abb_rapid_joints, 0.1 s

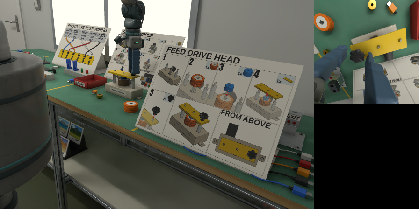R joints -3 49 94 0 36 39, 622 34 121, 0 0 -100, 57 82 0, 50. Torso joints 306. Base. Camera -149 -643 364, 77 53 -37, 59 -81 6
MoveAbsJ [-3.3,49.0,94.3,-0.2,36.3,38.6], vmax, fine, tool0;
g_MoveTo 50.4;
Set_torso [306.3];
Set_base [0.0,0.0,0.0];

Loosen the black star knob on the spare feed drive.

MoveAbsJ [-2.7,49.5,93.2,0.1,36.8,55.8], vmax, fine, tool0;
